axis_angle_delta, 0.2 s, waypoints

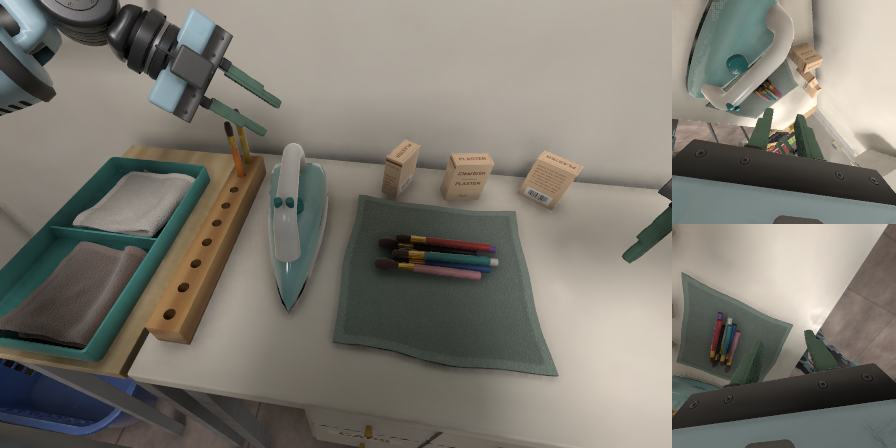R 420 -285 1011, 0 0 -100, -79 -62 0, 56. L 577 166 1052, 17 -76 -63, 63 -41 66, 30. Base. Head 9 49. Camera 201 12 1279, 65 10 -75, 15 -99 0

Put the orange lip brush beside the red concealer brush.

right position: 0.0 0.0 0.0
left position: 2.7 2.9 -0.2; rotation: -0.33 0.61 0.72 8.4
head: 0.2 0.0
